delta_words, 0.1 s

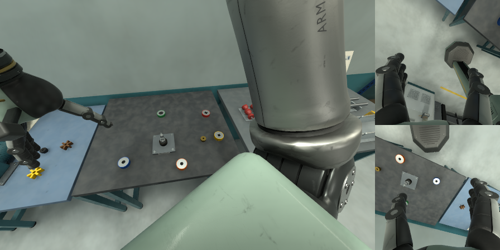R -267 239 162, 0 100 0, -81 0 -59, 126, tips 0 -75 145, 23 74 147, 0 74 147, -23 74 147. L -528 249 -102, 0 100 0, 81 0 59, 126, tips 0 76 145, 23 -74 147, 0 -74 147, -23 -74 147. Base. Head -36 50. Camera 602, 0 77 64, 100 0 0

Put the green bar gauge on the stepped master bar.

R right 2 down 2 away 9 tipaway 0t500503500i500497500m500497500r500497500 L right 0 tipaway 0 B500500500
